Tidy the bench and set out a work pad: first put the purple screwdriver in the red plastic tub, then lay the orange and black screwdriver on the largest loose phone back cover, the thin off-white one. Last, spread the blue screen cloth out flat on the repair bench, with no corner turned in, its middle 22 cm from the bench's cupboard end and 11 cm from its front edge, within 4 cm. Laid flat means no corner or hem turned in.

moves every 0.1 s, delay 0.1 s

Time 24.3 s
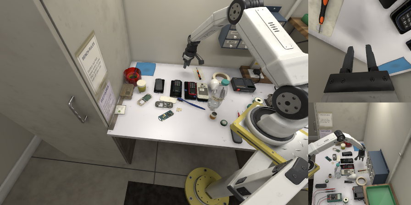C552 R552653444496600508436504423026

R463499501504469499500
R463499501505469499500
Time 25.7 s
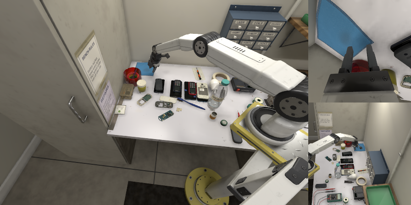C552 R496661445479595525560533427029

R500500500
hold
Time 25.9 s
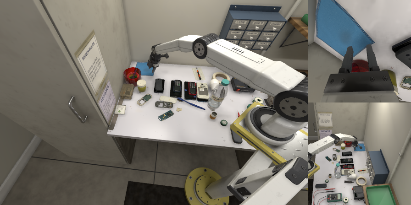C552 R496661445479595525560533427029

hold
hold
R499506499
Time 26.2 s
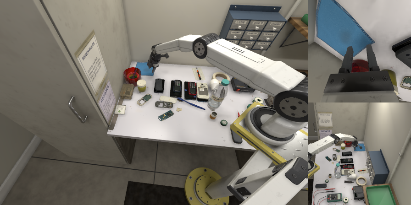C552 R496661445479595525560533427029

R498513499
R498516499
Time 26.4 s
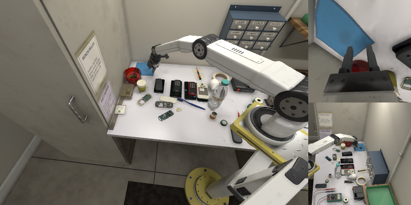C552 R496663445479595525560533427029

R499515499
R500511499
